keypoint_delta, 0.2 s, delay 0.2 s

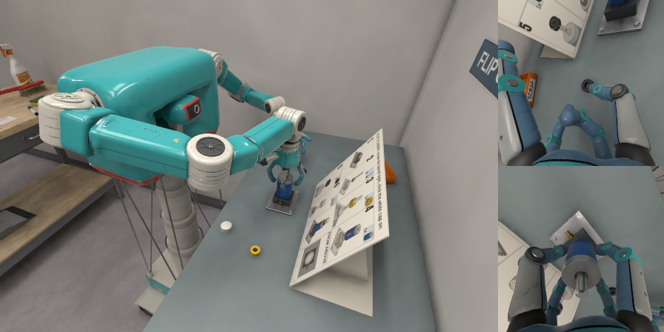R 114 531 653, 0 100 0, 28 0 96, 56, tips 0 -35 123, 36 0 123, 0 35 123, -35 0 123. L 190 554 857, 40 64 -66, -85 -1 -53, 36, tips 0 25 123, 98 0 106, 0 -25 124, 17 0 79. Base. Camera 1481, 0 58 81, 100 0 0

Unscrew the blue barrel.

R500499501510500520493501475t500507500i492500500m500492500r508500500 L500500500497500498504500502i500500500m500500500r500500501 B500500500
